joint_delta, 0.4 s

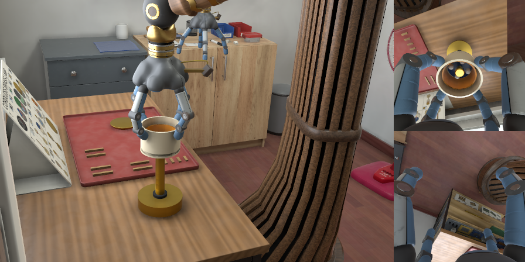R joints 105 106 -124 142 73 -57 -53, 297 -498 160, 0 0 -100, 0 100 0, 195, tips 0 -110 179, 109 0 179, 0 109 179, -109 0 179. L joints 85 105 -109 119 94 -66 -14, 505 517 233, 0 0 -100, -71 70 0, 93, tips 0 57 178, 57 0 178, 0 -56 178, -56 0 178. Torso joints 422. Base. Camera 520 1506 681, -10 -90 -42, -100 9 4

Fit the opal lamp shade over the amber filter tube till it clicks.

R499500500500501500500500t500500500i500500500m500500500r500500500 L497494494498493502502485t500492498i487500497m500513497r513501497 B500500500
